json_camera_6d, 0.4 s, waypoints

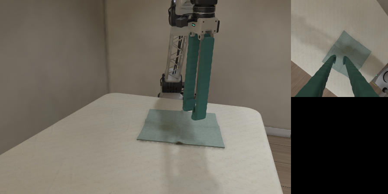R 169 41 830, 0 90 44, -31 -41 86, 42. Camera 1237, 0 -95 -31
{"arm": {"position": [0.169, 0.041, 0.830], "rotation": [-0.951, 0.136, -0.279, -0.310, -0.415, 0.855], "gripper": 0.042}}

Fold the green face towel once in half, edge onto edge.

{"arm": {"position": [0.211, 0.011, 0.915], "rotation": [-0.699, 0.274, -0.661, -0.715, -0.271, 0.644], "gripper": 0.042}}
